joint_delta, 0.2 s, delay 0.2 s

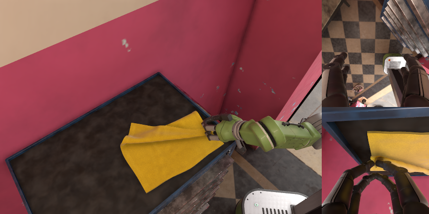R joints -27 -15 58 82 88 131 96, 533 -159 1001, 49 -51 -70, 72 69 0, 0, tips 18 -8 147, 18 7 146, -18 5 147, -18 -5 147. L joints 24 38 70 9 73 -162 138, 575 420 1107, 0 0 -100, 0 -100 0, 126, tips 18 74 147, 18 -74 147, -18 -74 147, -18 74 147. Torso joints 707. Camera 650 323 1722, 7 -60 -79, -99 -11 -1

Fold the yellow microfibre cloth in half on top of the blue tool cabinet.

R500500500500500500500523t500488499i500512501m500513500r500487500
